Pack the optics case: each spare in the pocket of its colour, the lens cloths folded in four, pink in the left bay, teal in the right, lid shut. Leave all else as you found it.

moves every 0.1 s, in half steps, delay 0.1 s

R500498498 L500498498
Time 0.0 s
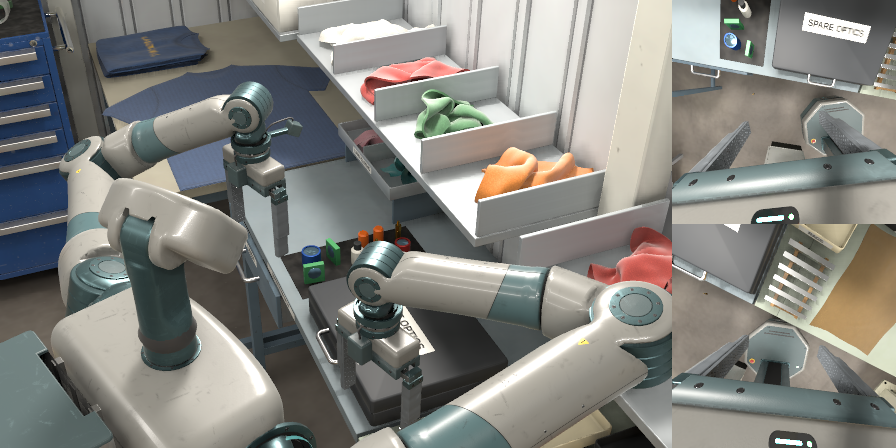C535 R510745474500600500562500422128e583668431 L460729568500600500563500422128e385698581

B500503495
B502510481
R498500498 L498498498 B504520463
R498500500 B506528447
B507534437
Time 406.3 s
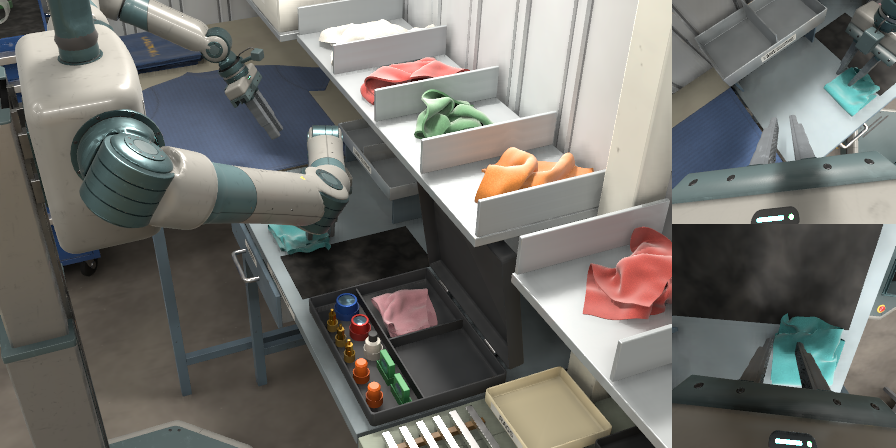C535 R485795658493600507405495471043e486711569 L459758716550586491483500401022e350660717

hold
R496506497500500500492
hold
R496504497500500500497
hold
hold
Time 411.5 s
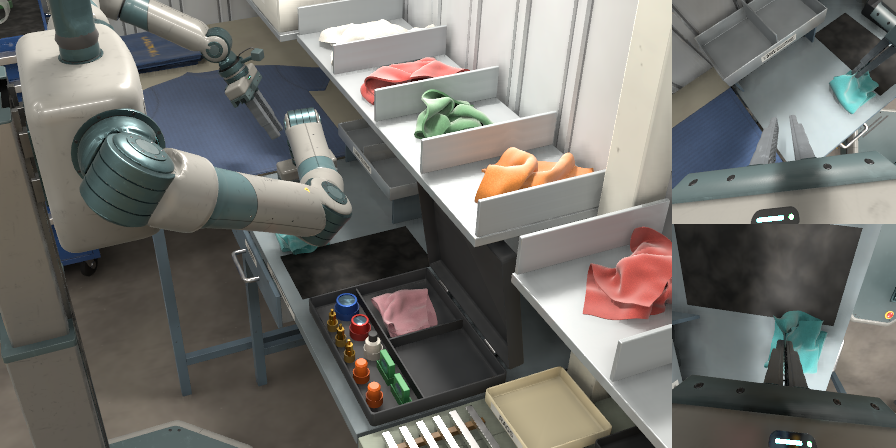C535 R481784656502600508405505468003e486715566 L459758716550586491483500401022e350660717

R510528502499504516500
R510526502500504512500
R508526499499502508500
R508522499499502504500
R504520499
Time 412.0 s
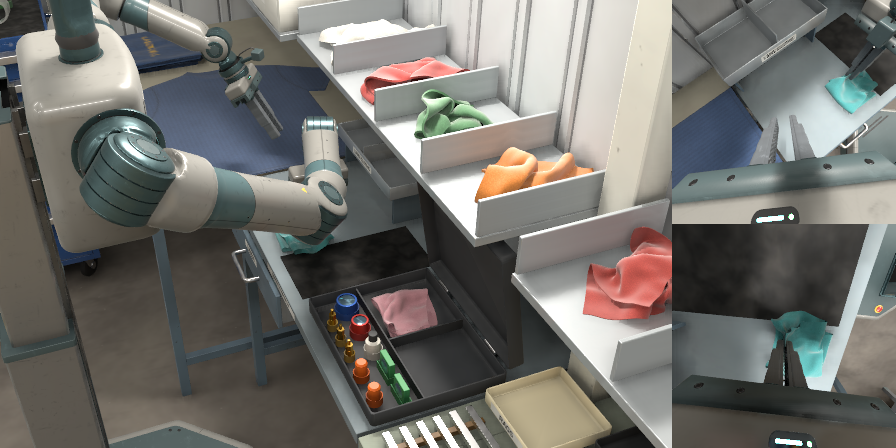C535 R483790657493600507405496470003e484715567 L459758716550586491483500401022e350660717

R502514498
R500508498
hold
hold
hold
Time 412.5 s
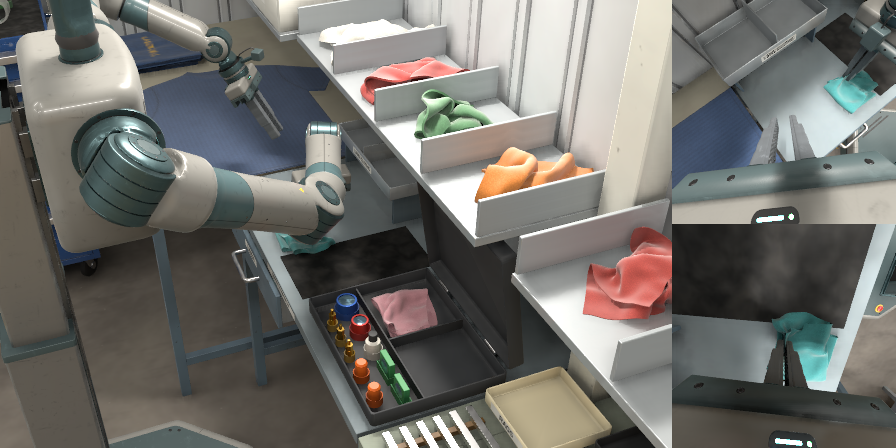C535 R484793657493600507405495470003e483715568 L459758716550586491483500401022e350660717

R498498498500500500526
hold
hold
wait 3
R502494498
R506492501503498496500
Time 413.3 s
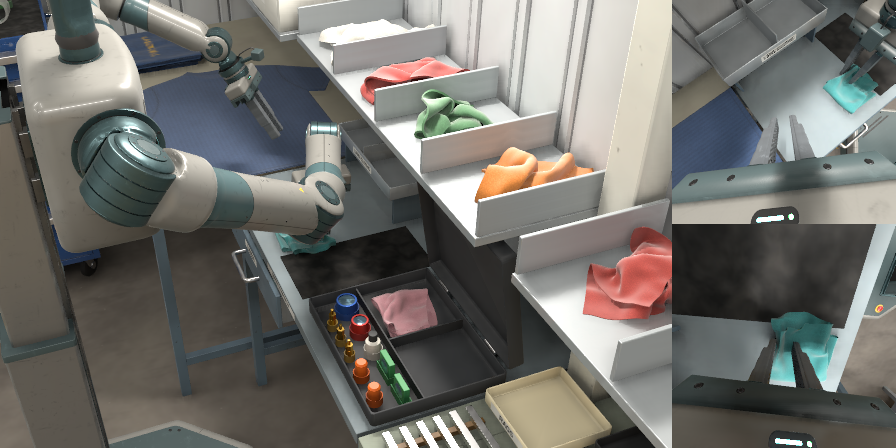C535 R484793657493600506405495470029e483715568 L459758716550586491483500401022e350660717

R512486502503498494500
R516480503504498491500
R514470503504496489500
R508464501505496485500e517486495
R500458498505496485500
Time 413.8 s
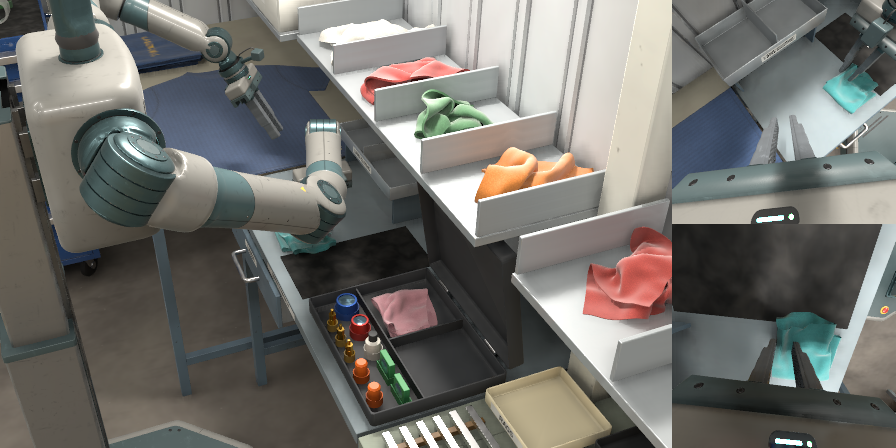C535 R486790658497600508405500469029e485714567 L459758716550586491483500401022e350660717

R493458495505496485500
R477464490504496489500
R460472485
R447482480
R440490475500500502500e484528489
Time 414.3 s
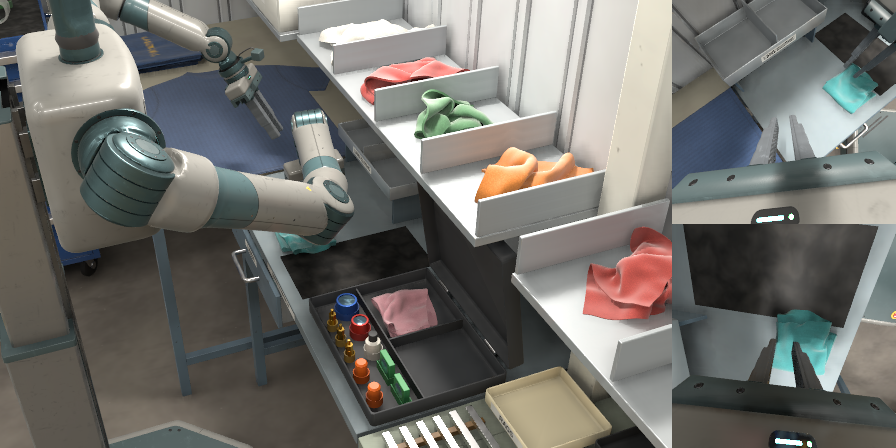C535 R483783657506599511406509467029e488715564 L459758716550586491483500401022e350660717

R436496474e471540491
R434498474497500504500e459550490
R431498475497500504500e452552493
R433498478497500504500e448550495
R442498481499500504500e454542496
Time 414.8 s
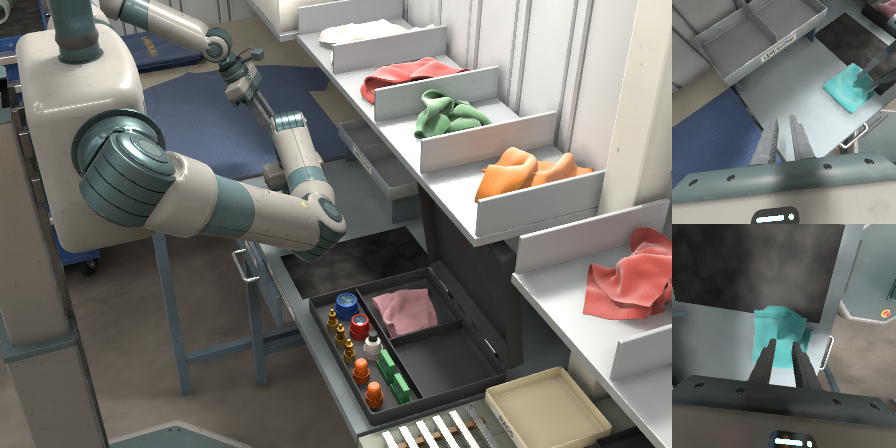C535 R471782653504599510406507467029e481723561 L459758716550586491483500401022e350660717

R454498483e462534497
R472498489e476520500
Re485510503
R493498495
hold
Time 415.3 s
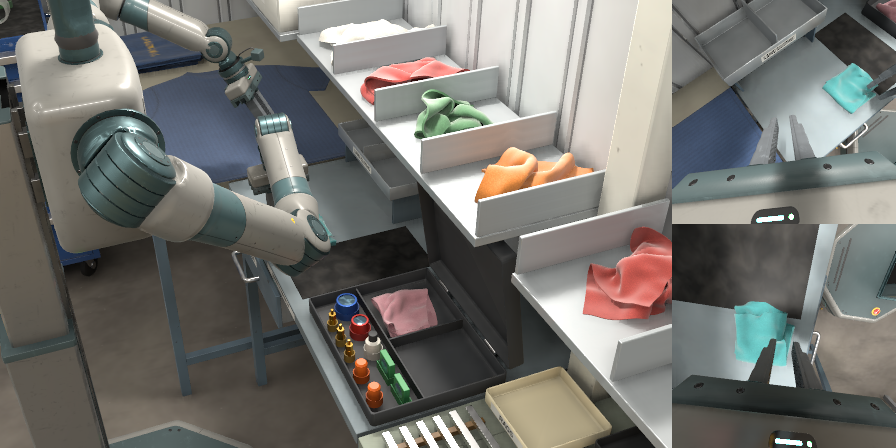C535 R464782651502599510406506467029e477728560 L459758716550586491483500401022e350660717

hold
hold
R500502500498500500527
R502508502
R505514507
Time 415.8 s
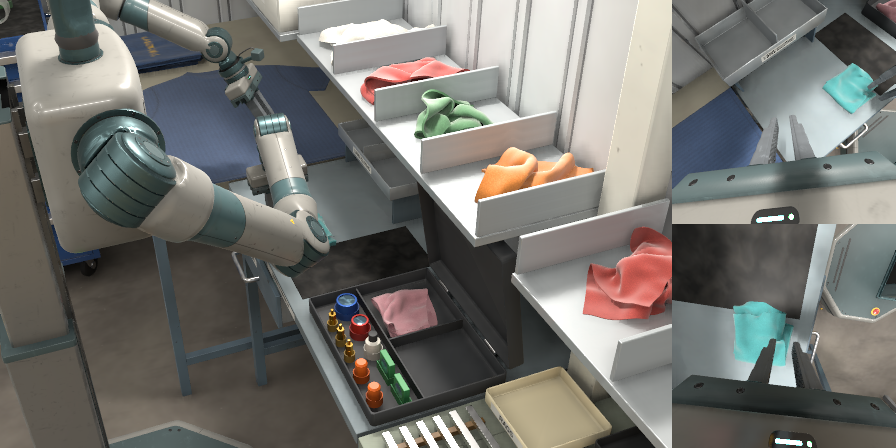C535 R464783651502600510406505467056e476728561 L459758716550586491483500401022e350660717

R506520511498498500500e501484516
R506524511e505482517
R504526509498500500500e507480516
R503528505
R502526502
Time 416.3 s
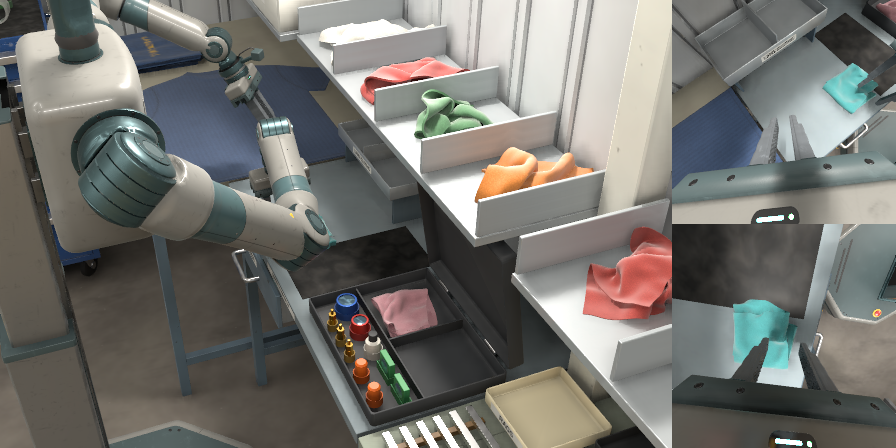C535 R465787653502600508406505466056e477726563 L459758716550586491483500401022e350660717

R500528500e497498504
R498528498e499498504
R500528498e500498502
R500526498e498500502
R500520498
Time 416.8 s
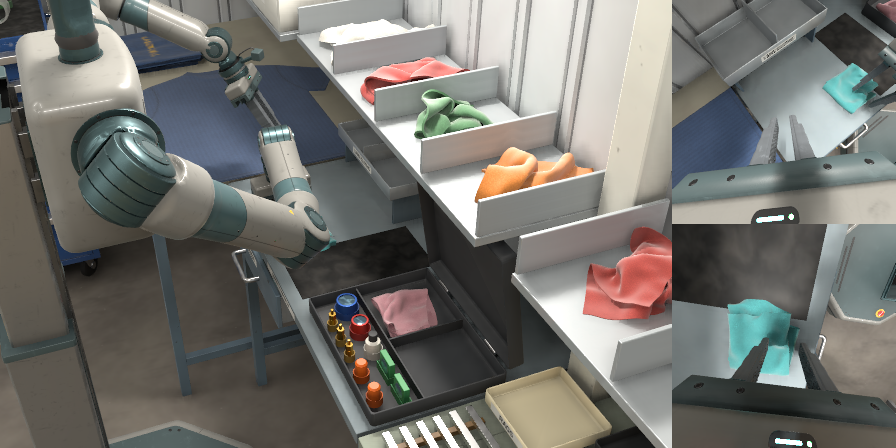C535 R465793653502600508406505466056e477726563 L459758716550586491483500401022e350660717

R499516496
hold
hold
R498506498
hold
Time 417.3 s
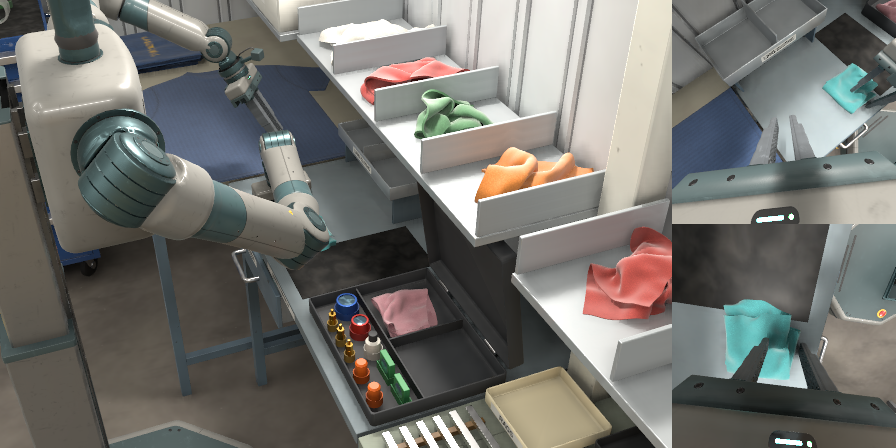C535 R465795653502600508406505466056e476726563 L459758716550586491483500401022e350660717

hold
hold
R498504498500500498492
hold
hold
hold
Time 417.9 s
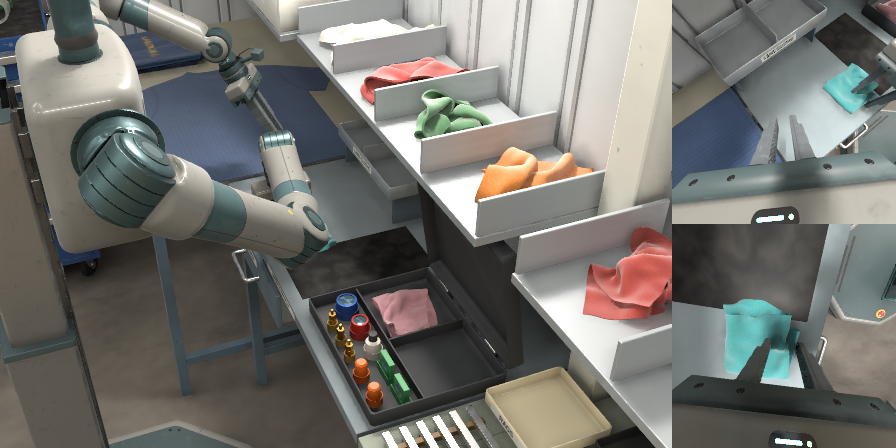C535 R465795653502600507406504466048e476726563 L459758716550586491483500401022e350660717

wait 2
R500504498502500498492
hold
R503504496502500498492
R501504496
R501504496500500500497
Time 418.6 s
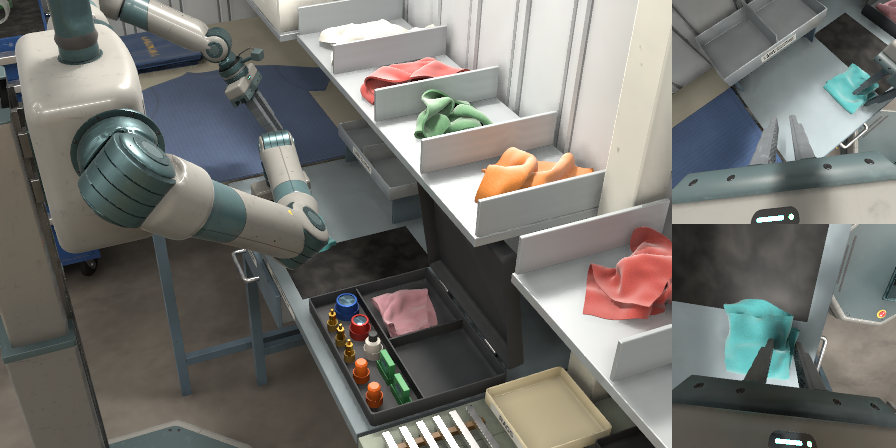C535 R465795653502600508406505466036e476726563 L459758716550586491483500401022e350660717

hold
hold
hold
R501504496500500498492
hold
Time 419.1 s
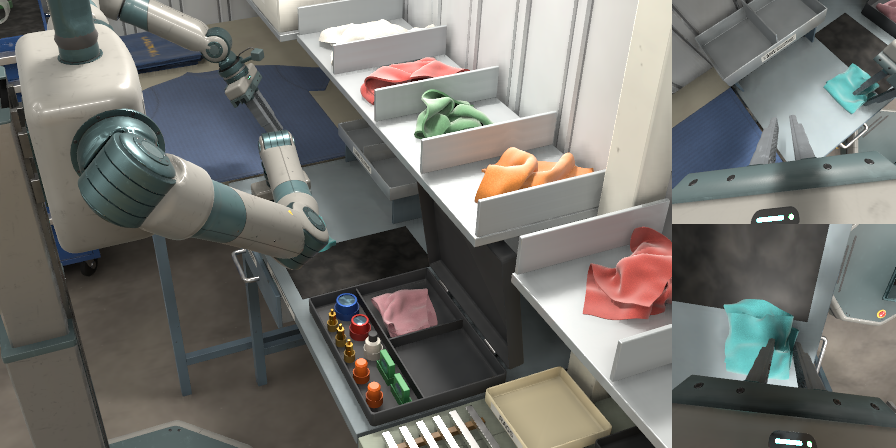C535 R465795653503600508406505466026e476726563 L459758716550586491483500401022e350660717

R499504496500500500496
hold
hold
hold
R499504496500500502492
hold
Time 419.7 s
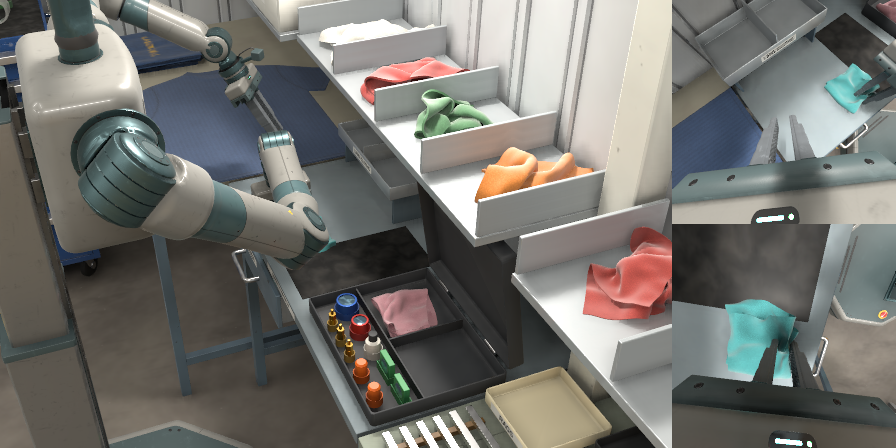C535 R465795653503600508406506466015e476726563 L459758716550586491483500401022e350660717

R499504496500500502497
hold
R499504496500502500500
hold
hold
hold
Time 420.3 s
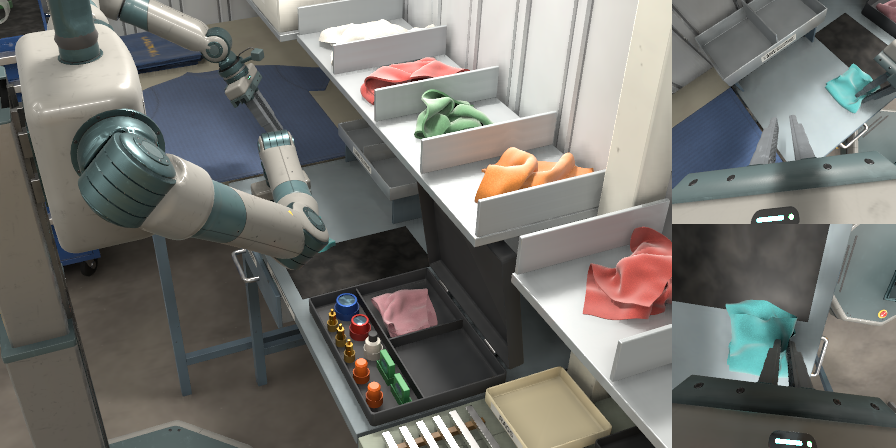C535 R465795653503600508406506466013e476726563 L459758716550586491483500401022e350660717

hold
R499504496500500500494
hold
R499506496500500500497
hold
R501506496500500500497
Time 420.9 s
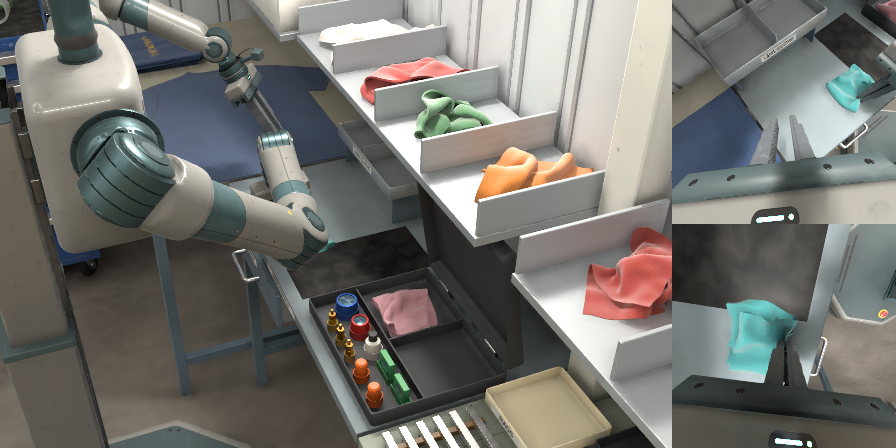C535 R465795653503600508406506466003e476726563 L459758716550586491483500401022e350660717

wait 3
R503500496
R503496496
R505486497
R505478497
R504468499
R504462499
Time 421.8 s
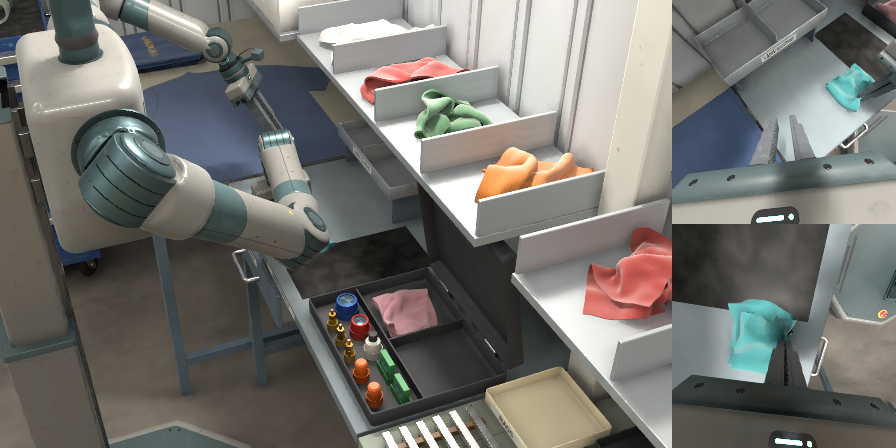C535 R466793653503600508406506466002e477726563 L459758716550586491483500401022e350660717

R508458501
R511454504
R513454504
R515454505
R514458503
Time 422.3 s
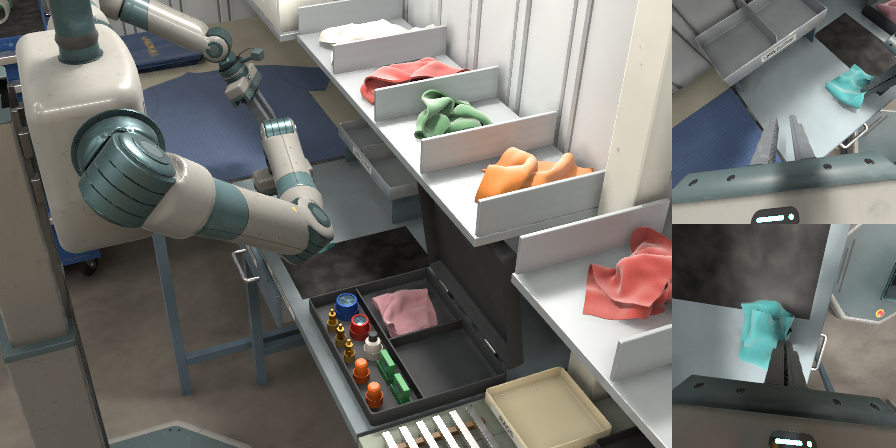C535 R468786654503600508406506466002e479723564 L459758716550586491483500401022e350660717

R510466502
R506476501
hold
hold
hold
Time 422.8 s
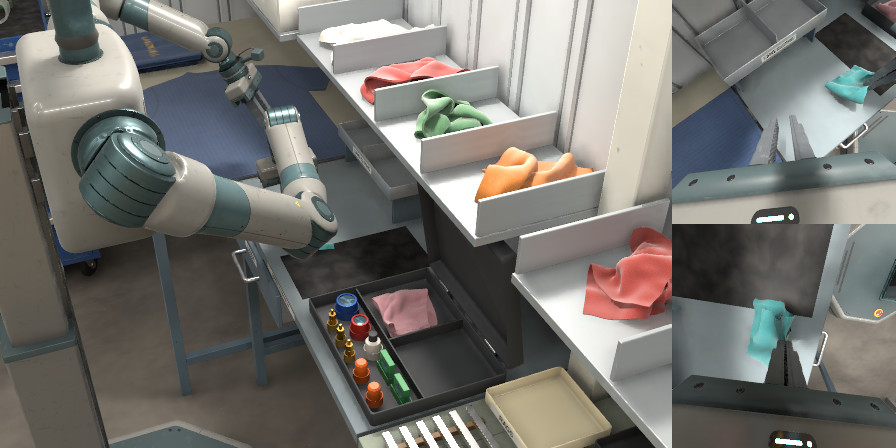C535 R469780655503600508406506466002e480721565 L459758716550586491483500401022e350660717

hold
R503492496500498500500e507488505
R507482497498494500500
R513468496498490498500
R517456497497488495500
R519448495497486495500
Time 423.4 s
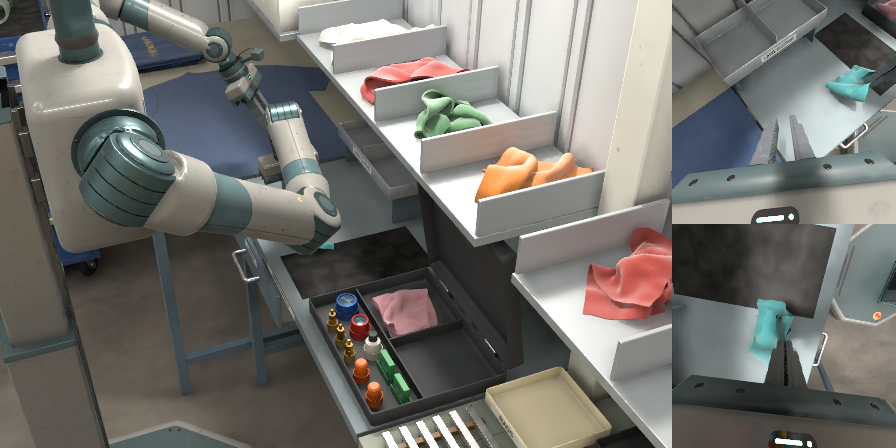C535 R471777655504600507408506462002e483718565 L459758716550586491483500401022e350660717

R521444496495484495500
R521444494495482495500
R523444494495480493500
R527450487494474491500
R532456479494468491500
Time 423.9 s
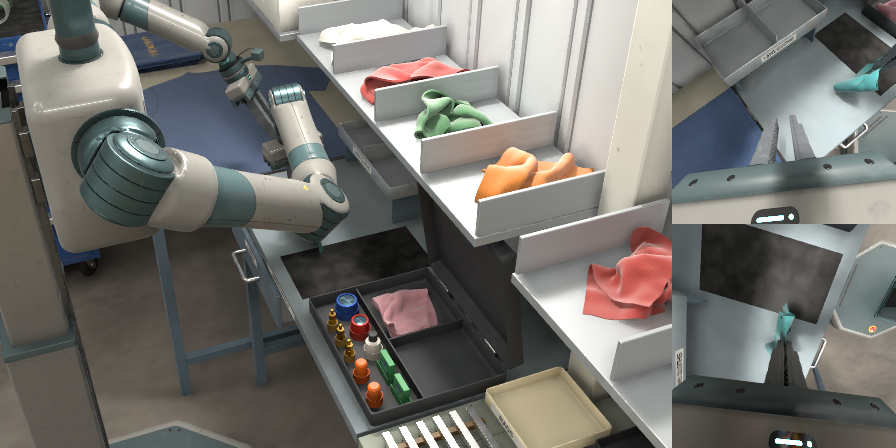C535 R475767654507600505413508451002e487712567 L459758716550586491483500401022e350660717

R538468470492460490500e538464491
R539476464492456490500e542468483
R539484462492452488500e543470477
R540488461492450488500
R540490461492450488500
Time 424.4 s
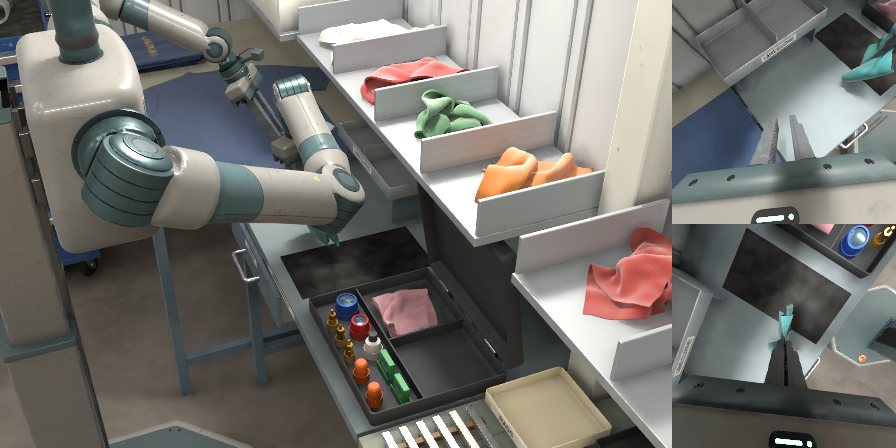C535 R483762648513599503431511428002e495706564 L459758716550586491483500401022e350660717

R540490459492450488500
R540490459492450490500
R540488459492450490500
R540490461492450490500
R542488461492450488500e541468465
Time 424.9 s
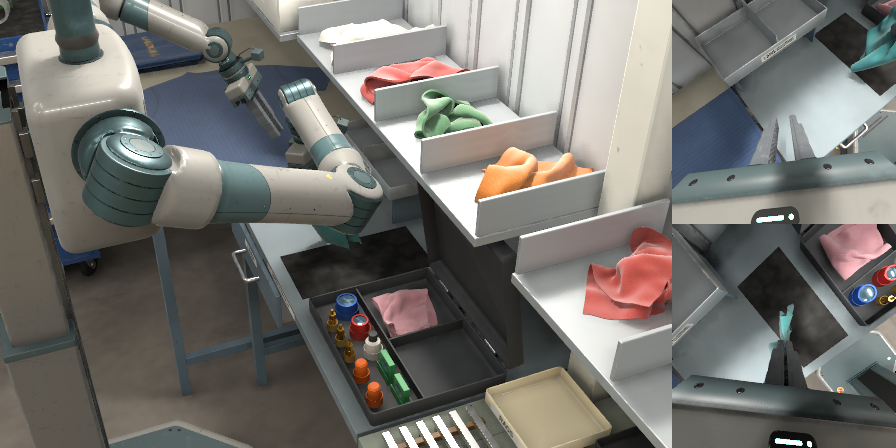C535 R491761641519598503460511409002e502702557 L459758716550586491483500401022e350660717

R540490461492450488500
R540488459492450488500
R540488461492450490500
R540488461492450490500
R540488461492450490500
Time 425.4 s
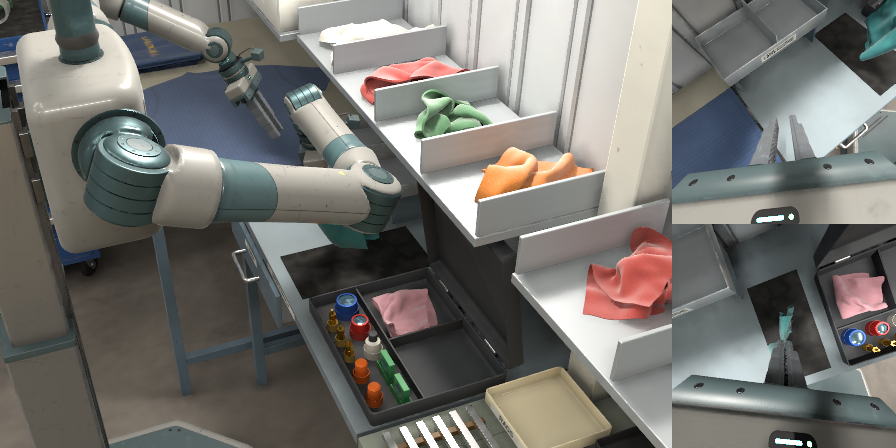C535 R499759633525597505493508401002e510697549 L459758716550586491483500401022e350660717

R539490462494450489500
R540490461494450489500
R537490462494452489500e533468455
R532490467494458491500e530466461
R525492472493466493500
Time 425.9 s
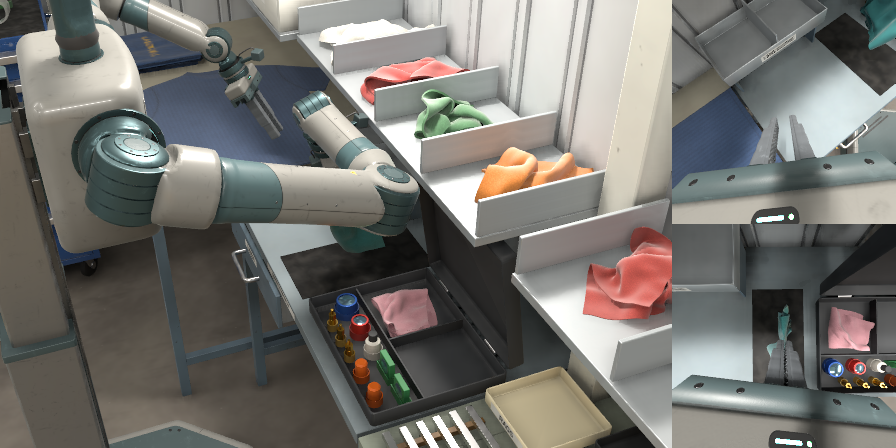C535 R506757627530595510525503403003e516691540 L459758716550586491483500401022e350660717

R516494481
R508496489498488498500
hold
hold
hold
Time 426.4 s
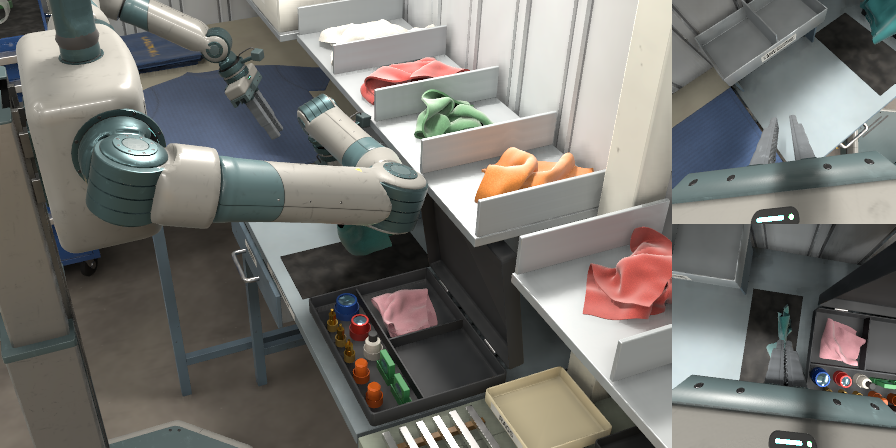C535 R508757625530595512534500406003e518689537 L459758716550586491483500401022e350660717

hold
hold
R498498498
hold
hold
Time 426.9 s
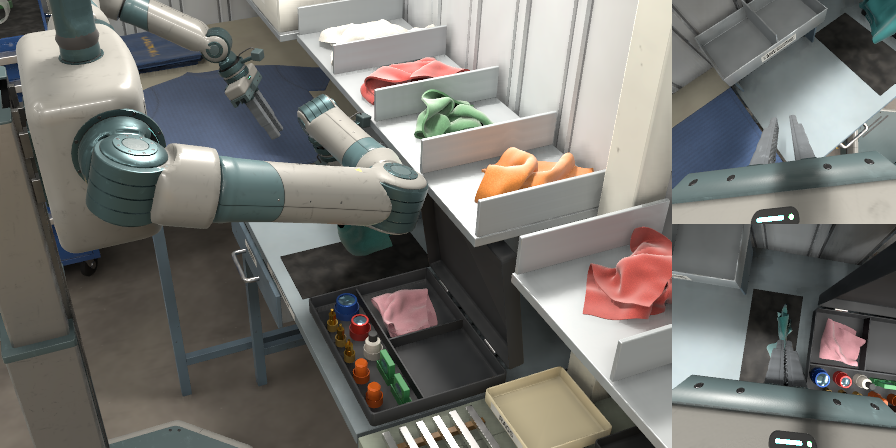C535 R509757625530595512534500406003e518689537 L459758716550586491483500401022e350660717

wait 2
R502496488
R506494479502500502500
R511492463
R515490452503498505500
R516488444503498507500
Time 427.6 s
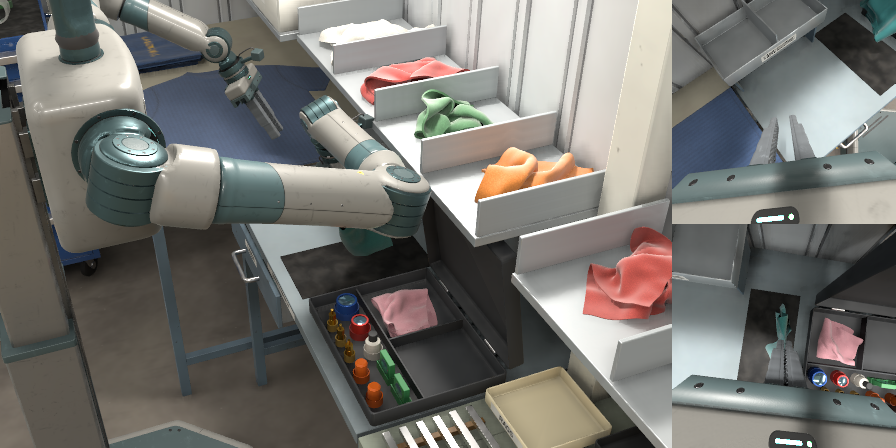C535 R510756621529595512534502406003e520689533 L459758716550586491483500401022e350660717

R519488440503498507500
R519488440503498507500
R517490440503498507500
R519492438503498507500e515494428
R520494437505498507500e514492423
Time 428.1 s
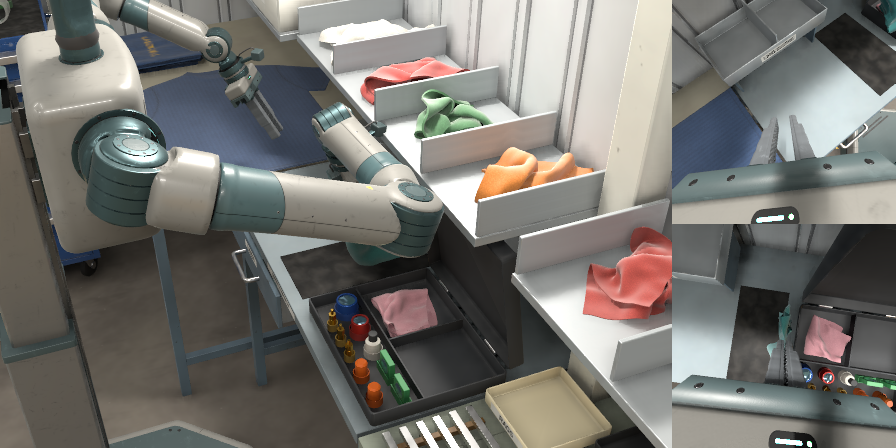C535 R514755610525596515536505407003e523689519 L459758716550586491483500401022e350660717

R520496435507498505500
R520498435507498505500
R520498435507496505500
R522498435507496505500
R524498435507498505500
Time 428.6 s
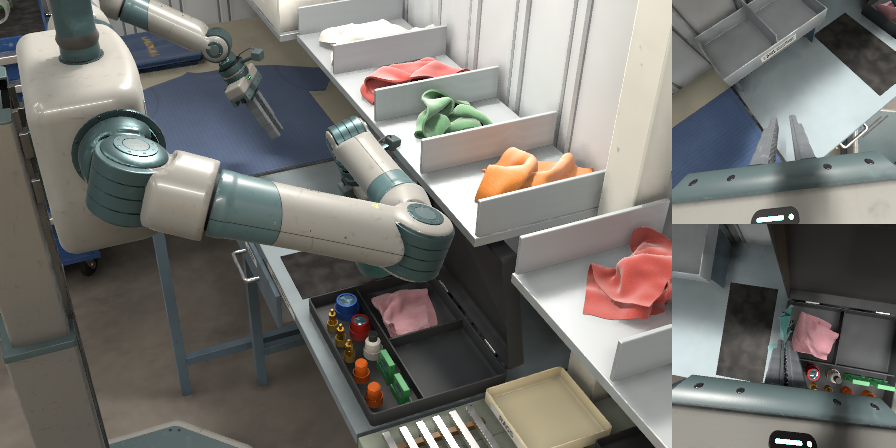C535 R518754598521596519537511408003e525688502 L459758716550586491483500401022e350660717

R524500433507498505500
R524500433508498503500
R522498433509498504500e492492409
R522498433509498504500
R522498433509498506500
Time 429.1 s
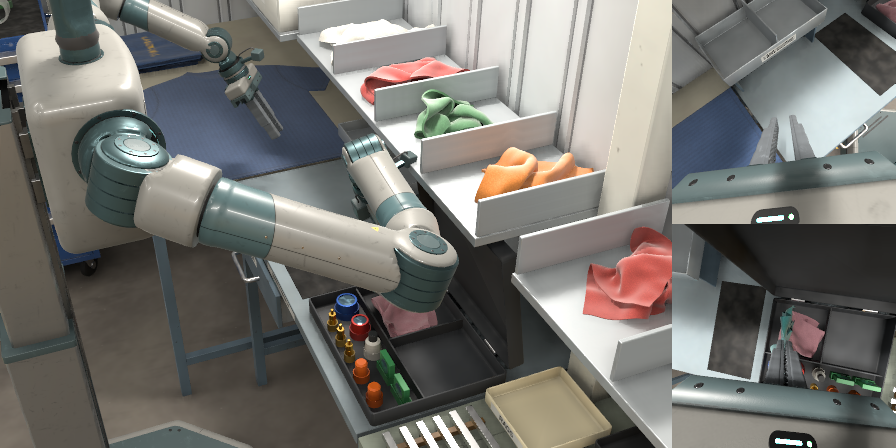C535 R523754585518595525538516409003e524687485 L459758716550586491483500401022e350660717

R522498435507496505500
R522500435507496505500
R522500435507498505500
R520502437509498506500
R519504442509498504500
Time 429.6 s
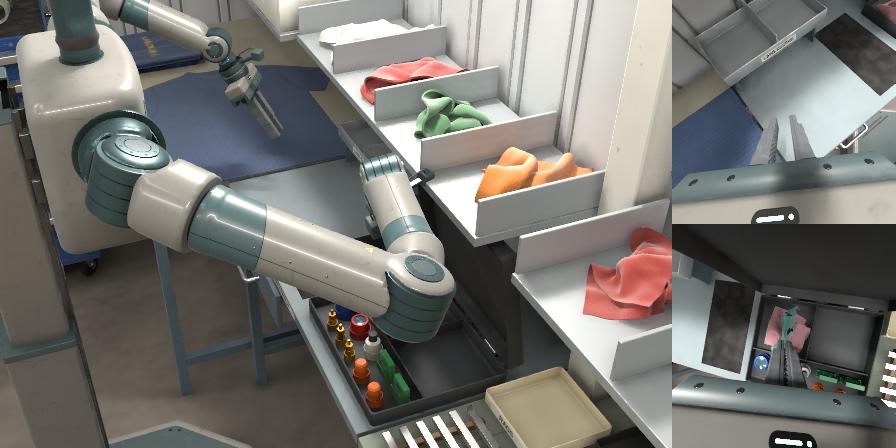C535 R527755573514594530538522410003e520686468 L459758716550586491483500401022e350660717

R516506448509498504500
R515508452509498504500
R514510456509498504500
R514512456509498504500
R514512458509496506500e477492449
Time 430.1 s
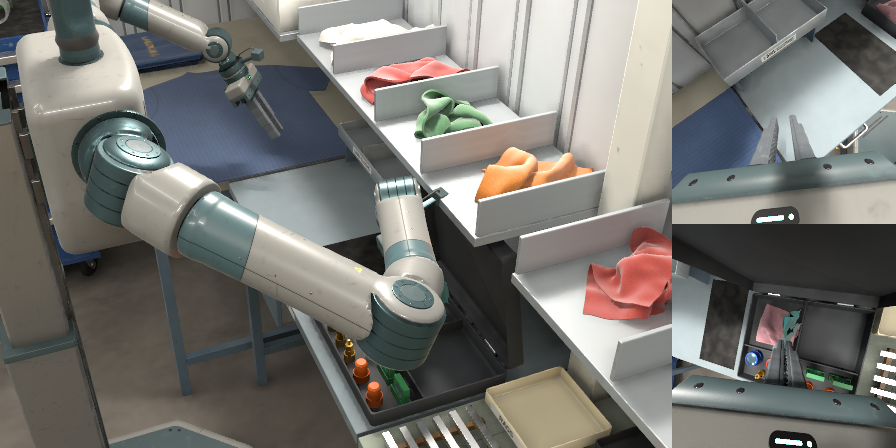C535 R530756564511593536539529413003e515686456 L459758716550586491483500401022e350660717

R514512456509496506500e476490451
R514512456509498504500
R514512458509498504500
R511516459508498503500
R513518462506498503500
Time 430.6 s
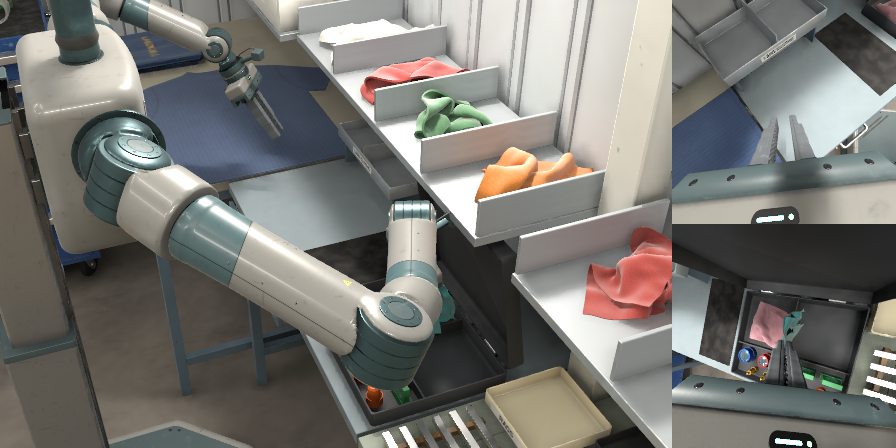C535 R533759556508591541540535415003e510684447 L459758716550586491483500401022e350660717

R512524466
R514526470
R513528472502500500500
R513530474
R513532474
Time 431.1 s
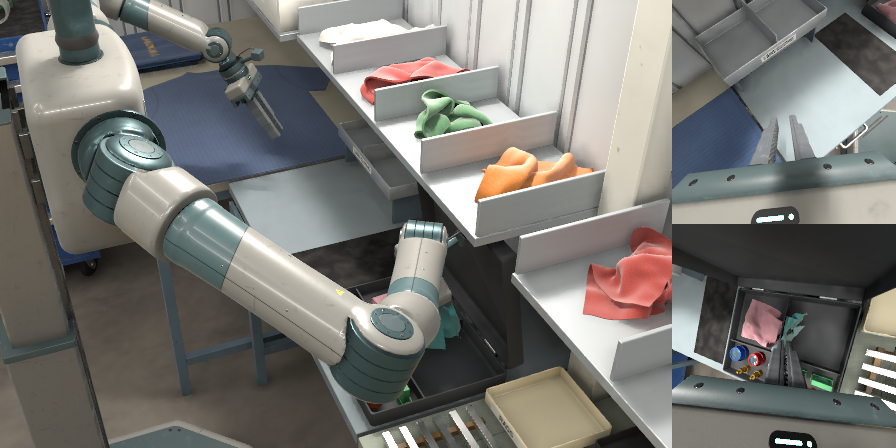C535 R536764551506590543540537416002e507685443 L459758716550586491483500401022e350660717

R513532476
R515532476498500500500
R516532479496502499500
R516532481494502499500
R518532481494502499500
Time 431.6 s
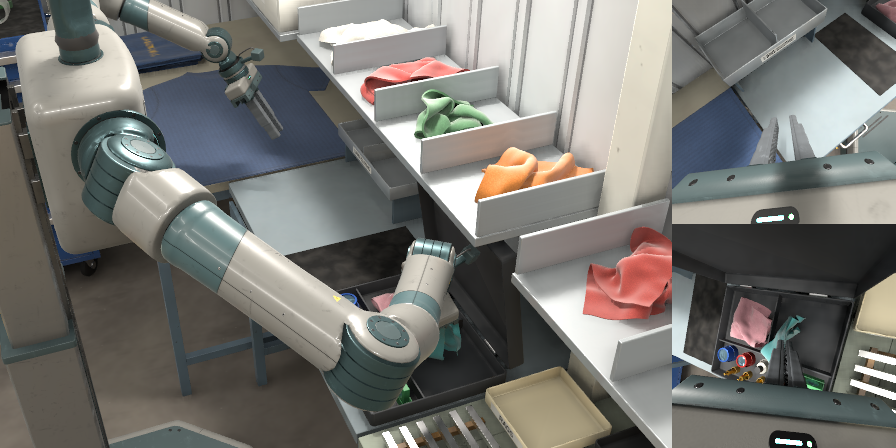C535 R539771547507591541539536415002e506687442 L459758716550586491483500401022e350660717

R518532481494500499500
R518532481494500497500
R518532481494500497500
R518532481494502499500
R518532481492502499500e508504514
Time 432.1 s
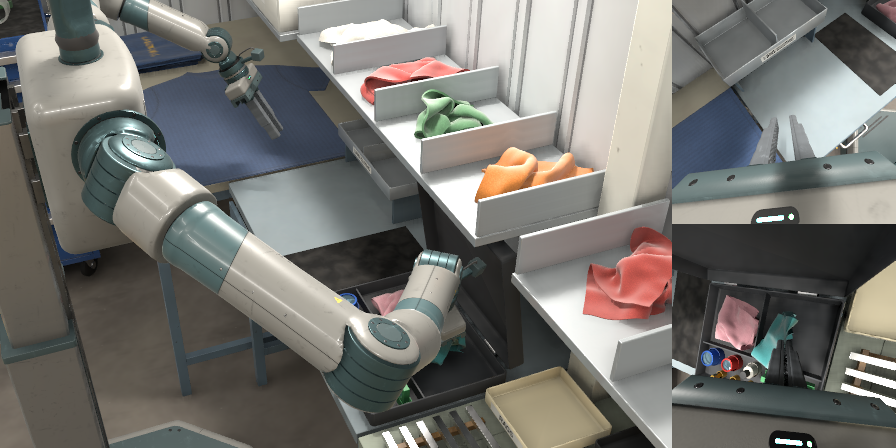C535 R542777543508592538539532414002e506689443 L459758716550586491483500401022e350660717

R517530483490502498500
R517530485488502498500
R517528485488502498500
R519528485486504497500
R517528485486504497500
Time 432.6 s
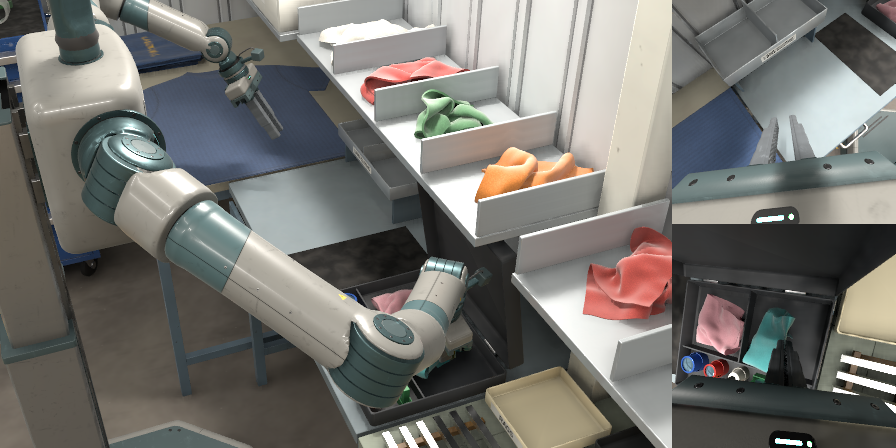C535 R546783541509595531538525411003e508690447 L459758716550586491483500401022e350660717

R517526485486504497500
R515522484488502498500
R512518488490502498500
hold
R505506497496500499500
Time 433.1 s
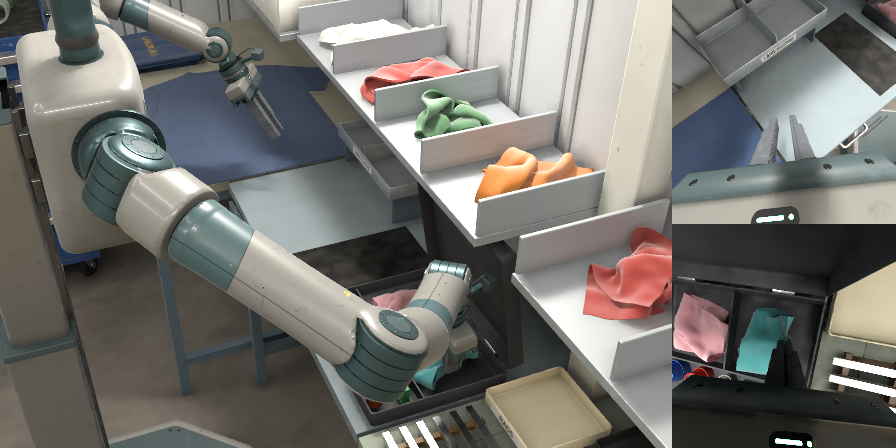C535 R549788538510597523537518409003e509692450 L459758716550586491483500401022e350660717

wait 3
R498498498
hold
R499500496
R501504494
R503508492498500500500
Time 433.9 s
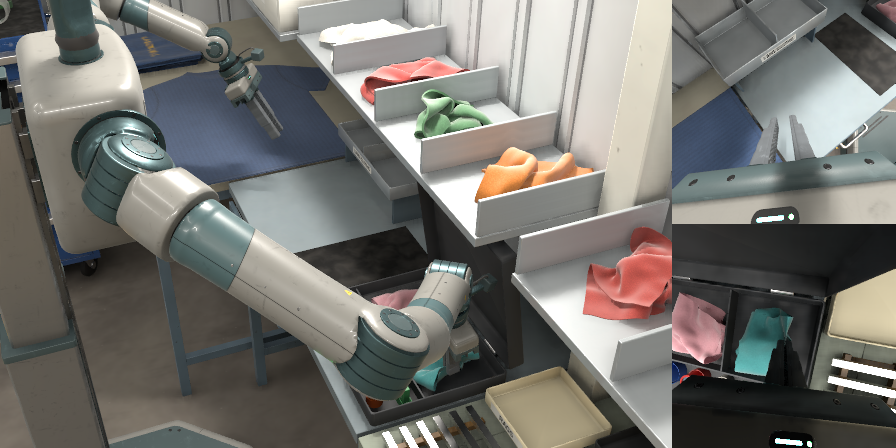C535 R549788538510597522537517409003e510692451 L459758716550586491483500401022e350660717

R506510491
R508512491496500499500
R508514489
R508512491496502497500
R505510493
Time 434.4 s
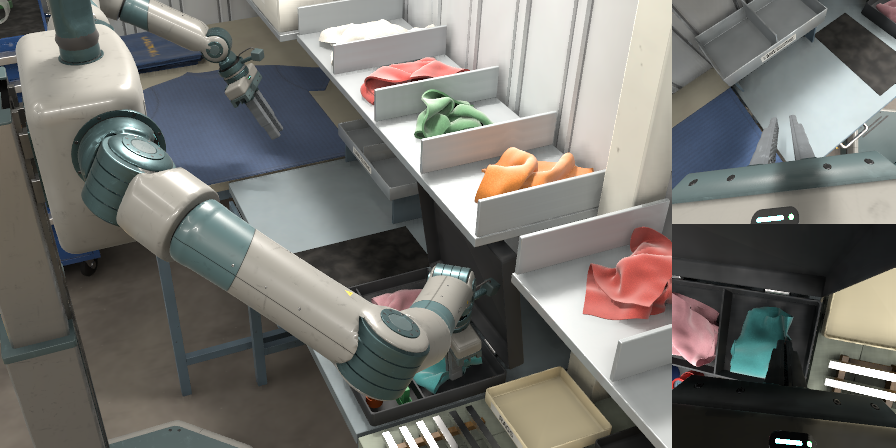C535 R551791537511597521537515408003e510693452 L459758716550586491483500401022e350660717

R503506494
R501502496498500500500
hold
hold
hold
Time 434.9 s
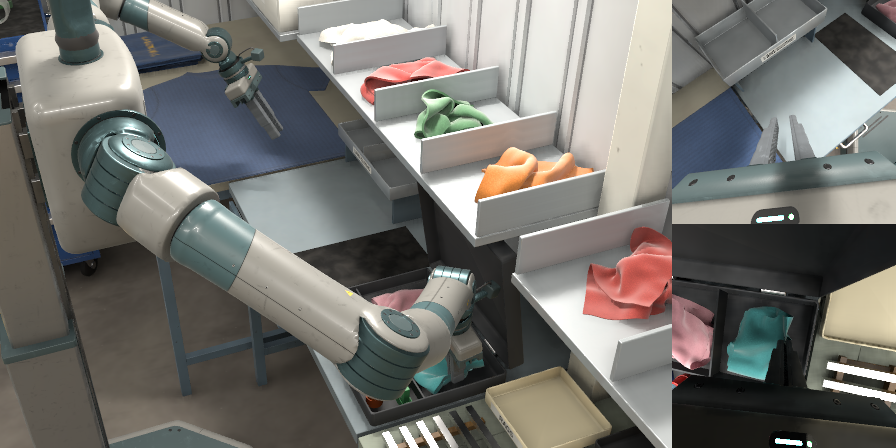C535 R551792536511597519536514408003e510693452 L459758716550586491483500401022e350660717

hold
hold
R498500498500500500519
hold
hold
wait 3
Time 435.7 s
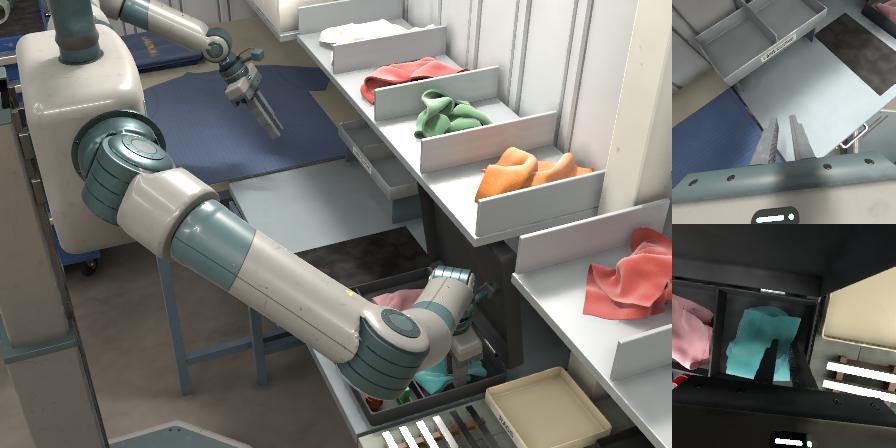C535 R551792536511598519536514408022e510693452 L459758716550586491483500401022e350660717

R498494498
R499488496500500498500
R499480494
R499474492503500496500
R499468492501500494500
R496464489501500492500
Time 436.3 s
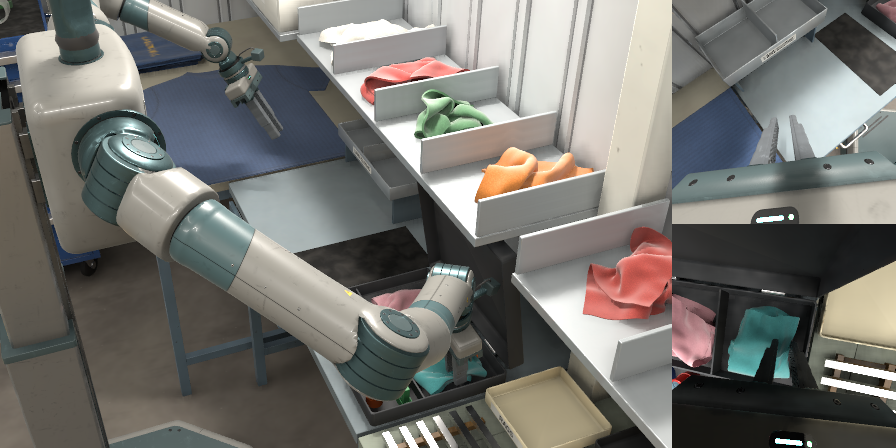C535 R551789535513597520536514408022e509692450 L459758716550586491483500401022e350660717

R494462487500502490500
R492460488500502490500
R490460488500502488500
R485458491499502486500e494480479
R481458494499502486500
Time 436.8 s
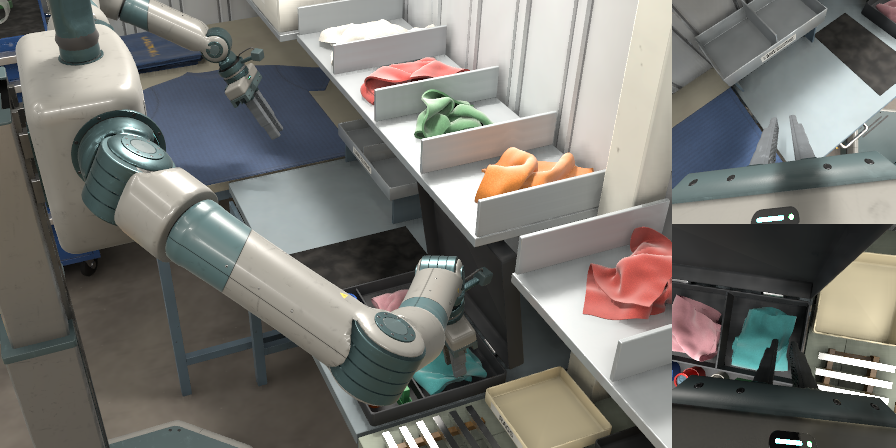C535 R550781533520596519536511407022e507689445 L459758716550586491483500401022e350660717

R476456498499502484500
R472456499501502484500
R469456501501502484500
R473462501501502486500
R480468500500500490500
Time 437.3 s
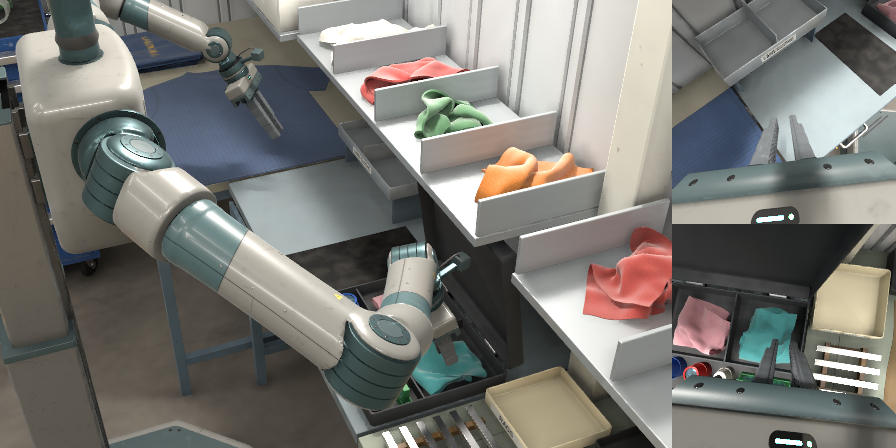C535 R545773533530593519536507407022e506686441 L459758716550586491483500401022e350660717

R488480500499500494500
hold
R498494500500500498500
hold
R498498498
hold
